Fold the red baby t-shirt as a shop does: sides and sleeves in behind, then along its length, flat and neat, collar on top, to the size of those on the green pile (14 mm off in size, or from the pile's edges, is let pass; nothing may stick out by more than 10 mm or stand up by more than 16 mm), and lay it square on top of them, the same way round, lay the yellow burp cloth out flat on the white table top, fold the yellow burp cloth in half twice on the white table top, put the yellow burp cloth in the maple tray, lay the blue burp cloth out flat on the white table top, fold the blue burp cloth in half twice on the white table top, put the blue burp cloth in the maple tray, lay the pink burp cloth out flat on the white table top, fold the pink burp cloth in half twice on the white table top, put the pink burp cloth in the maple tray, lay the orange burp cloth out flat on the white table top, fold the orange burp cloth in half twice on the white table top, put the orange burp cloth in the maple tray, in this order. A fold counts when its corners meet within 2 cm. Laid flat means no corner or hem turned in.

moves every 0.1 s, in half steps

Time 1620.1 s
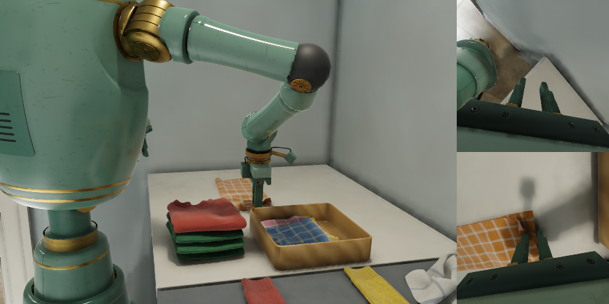C513 R520600517500599512513511401018e537505453 L428584581514595527569471566030e362565539

R503502481486500498500
R501502480490500499500
R503500481491500498500
R502498486491500498500
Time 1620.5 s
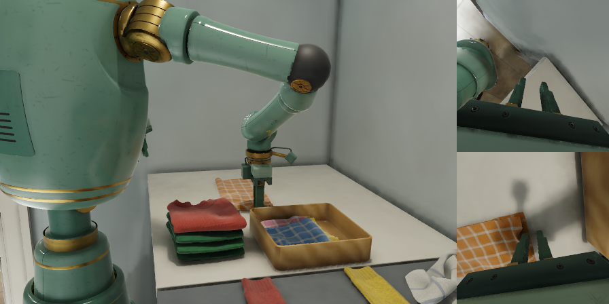C513 R521601512502600503513503401018e537505453 L428584581514595527569471566030e362565539

R501490493
R500480497
R500472500
R500470506
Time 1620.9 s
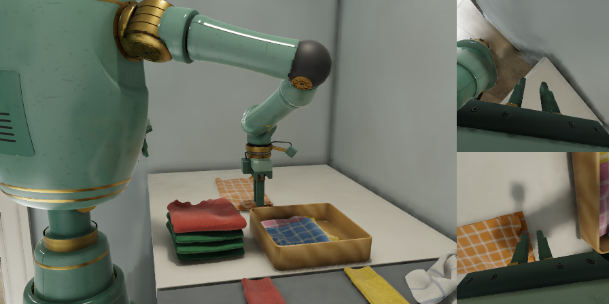C513 R521596512502600501513501401018e537504452 L428584580514595527569471566030e362565539

R504468517497500500500
R510466532497500500496
R511470543497500500500
R512474547497500500500
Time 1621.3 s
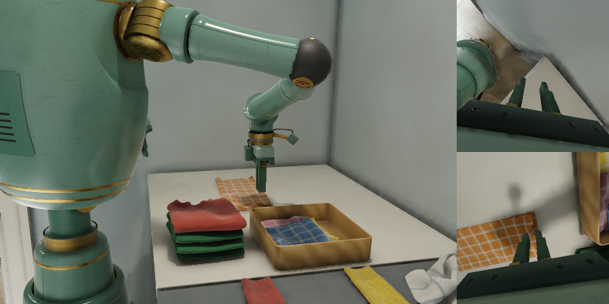C513 R523589519502600499513499401014e538503456 L428584581514595527569471566030e362565539

R511482546497500500500
R506490542496500499496
R505496538e504504542
R503500534498500499500
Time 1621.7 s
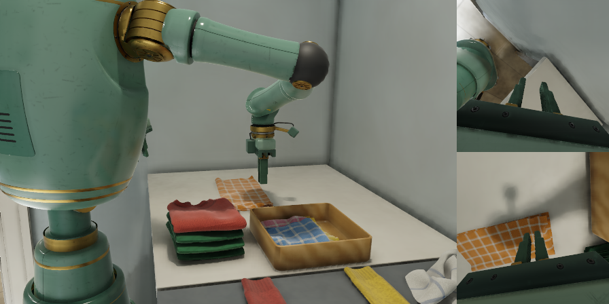C513 R525587528502600496513496401009e539505464 L428585581514595527569471566030e362565539

R503504531497500500500
R502506528496500499500
R501508527
R499510526498500499503
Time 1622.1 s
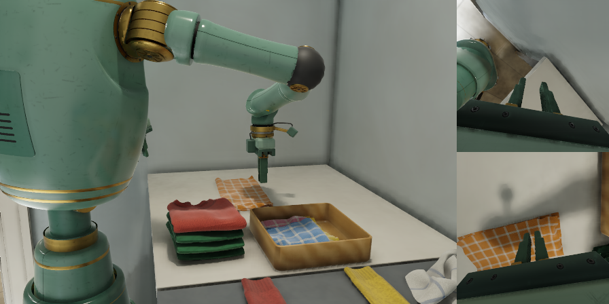C513 R525589535502600494513494401011e539507472 L428584581514595527569471566030e363566539

R500512521498500499503
R501512517498500499497
R501506511
hold
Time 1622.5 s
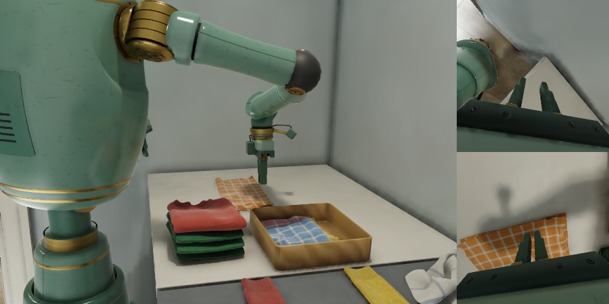C513 R525591538503600493513492401009e538509477 L428584581514595527569471566030e363566539

hold
hold
hold
R498500499500500500503
R498500499500500500503
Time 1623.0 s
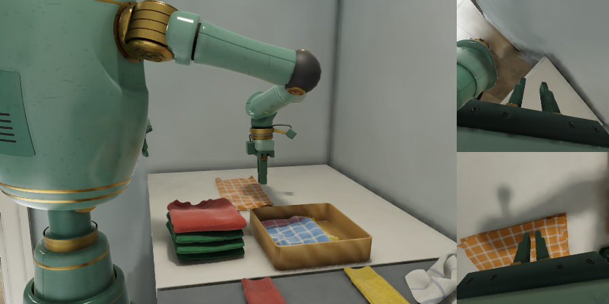C513 R525591538503600493513492401012e538509477 L428584581514595527569471566030e363566539

R500500500500500500497
hold
R500504497
R500514494502500501500
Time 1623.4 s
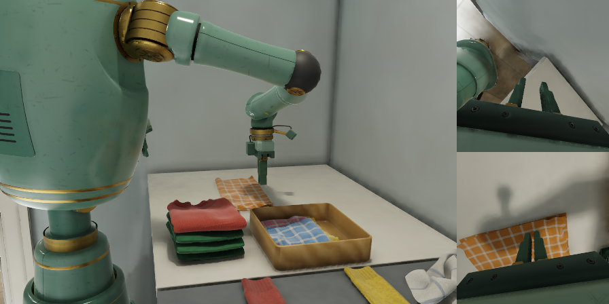C513 R525592538503600493513493401007e538509477 L428584581514595527569471566030e363566539

R499522489503500503500
R499526486503502503500
R500526482503502503504
R502526479503500503504
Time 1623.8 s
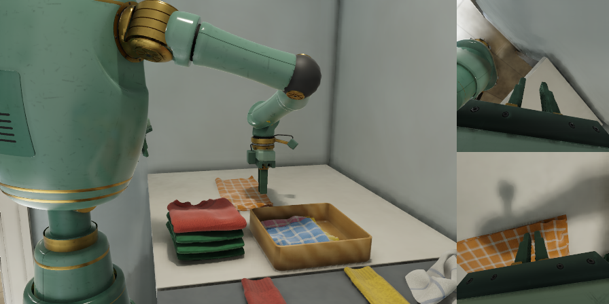C513 R526598534501600495512495401011e538511474 L428584581514595527569471566030e363566539

R505522473
R504516467502500501497
R504510464
R503504463
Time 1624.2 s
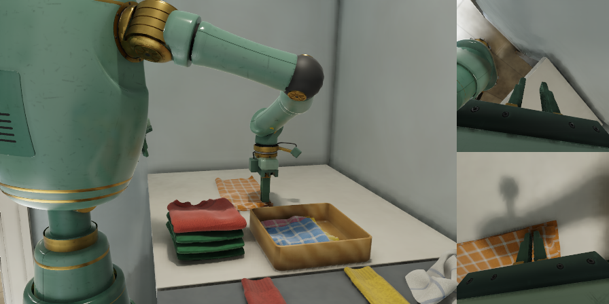C513 R527602527500600496512496401006e538511468 L428584581514595527569471566030e363566539

R503500463
R501500464
R502500467
R503500471
